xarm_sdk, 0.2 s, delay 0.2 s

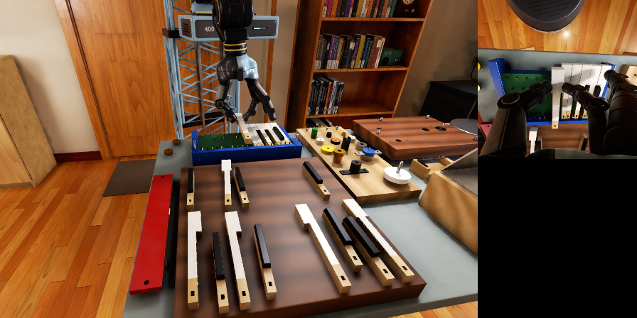R 472 -74 61, 0 8 -100, 26 96 8, 17, tips 0 -22 175, 30 94 176, 0 18 178, -30 95 176. Camera 1136 -387 337, -78 37 -51, 42 91 1
arm.set_servo_cartesian([472.1, -73.7, 60.9, 175.5, -1.1, 164.9])
arm.set_gripper_position(93)
arm.move_thumb(0.0, -21.5, 175.3)
arm.move_index(30.3, 94.0, 176.0)
arm.move_middle(0.0, 18.4, 177.5)
arm.move_ring(-30.3, 94.5, 176.2)

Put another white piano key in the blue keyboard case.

arm.set_servo_cartesian([471.2, -75.1, 53.0, 175.5, -1.1, 165.0])
arm.set_gripper_position(12)
arm.move_thumb(0.0, -9.1, 170.6)
arm.move_index(30.3, 94.1, 175.9)
arm.move_middle(0.0, -0.6, 169.6)
arm.move_ring(-30.3, 94.8, 176.3)
